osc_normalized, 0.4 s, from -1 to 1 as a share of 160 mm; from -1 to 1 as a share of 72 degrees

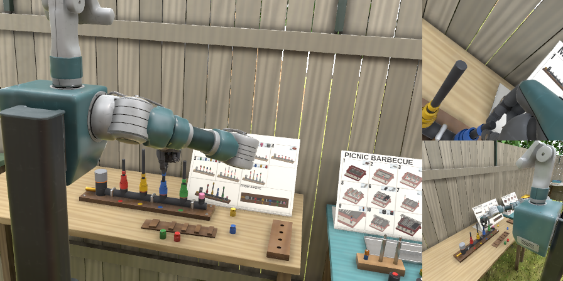R 526 -98 158, 6 2 -100, 100 0 6, 0, tips 15 38 123, 16 58 125, 7 45 62, -10 42 56, -22 42 51. Base. Camera -869 -568 745, 93 20 -30, 22 -97 5

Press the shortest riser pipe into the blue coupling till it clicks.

[0.000, 0.006, -0.054, 0.000, 0.000, 0.000, 1.00, 0.006, -0.001, 0.001, -0.006, 0.000, -0.006, 0.000, 0.000, 0.000, -0.006, 0.005, 0.002, 0.000, 0.000, 0.000, 0.000, 0.000, 0.000]
